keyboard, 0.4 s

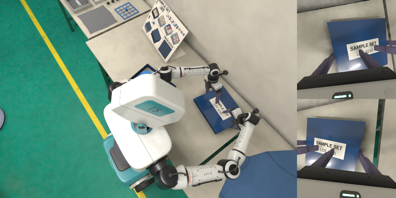R 553 1175 420, -3 94 33, 45 31 -84, 102. L 468 1175 591, 24 94 -23, 38 -31 -87, 103. Base. Camera 1214, 1 90 43, 100 -1 0

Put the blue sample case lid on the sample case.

R> a1 w3 x2 L> d1 f1 s2 x2
